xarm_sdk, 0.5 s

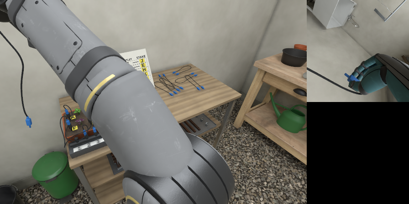R 512 254 1488, 99 14 -10, -14 99 0, 8, tips 13 29 104, 18 49 105, 3 50 105. Base. Camera 31 66 1544, 71 -32 -63, -40 -91 0
arm.set_servo_cartesian([512.3, 254.2, 1488.4, 179.3, 84.4, -172.6])
arm.set_gripper_position(84)
arm.move_thumb(12.8, 28.7, 103.9)
arm.move_index(18.1, 48.9, 104.9)
arm.move_middle(3.0, 49.7, 104.5)
base.move(0.0, 0.0, 0.0)

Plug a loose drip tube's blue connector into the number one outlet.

arm.set_servo_cartesian([473.5, 208.3, 1388.7, 179.9, 80.4, -171.9])
arm.set_gripper_position(0)
arm.move_thumb(14.8, 43.3, 98.5)
arm.move_index(17.0, 38.8, 101.1)
arm.move_middle(3.4, 44.1, 102.0)
base.move(-0.3, 0.1, 0.0)
